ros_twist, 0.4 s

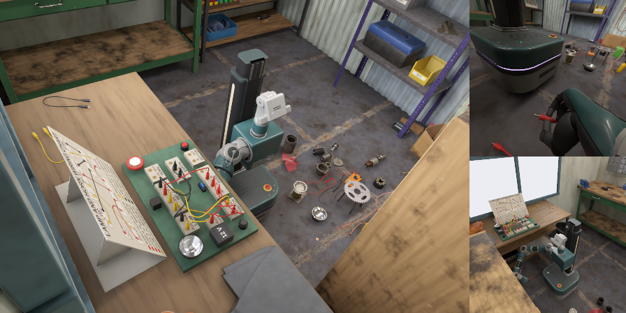R 360 -226 154, -45 -17 -88, -35 94 0, 0, tips 18 35 106, 19 56 107, 7 45 63, -10 42 56, -22 42 51. Base. Camera 867 -892 1791, -49 46 -74, 56 81 14

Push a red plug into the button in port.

twist: {linear: {x: 0.040, y: 0.148, z: 0.154}, angular: {x: -0.01, y: 0.05, z: -0.05}}
gripper: {position: 0.000}
thumb: {thumb_x: 0.000, thumb_y: 0.000, thumb_z: 0.000}
index: {index_x: 0.000, index_y: 0.000, index_z: 0.000}
middle: {middle_x: 0.000, middle_y: 0.000, middle_z: 0.000}
ring: {ring_x: 0.000, ring_y: 0.000, ring_z: 0.000}
little: {little_x: 0.000, little_y: 0.000, little_z: 0.000}
cmd_vel: {linear: {x: 0.000, y: 0.000}, angular: {z: 0.000}}
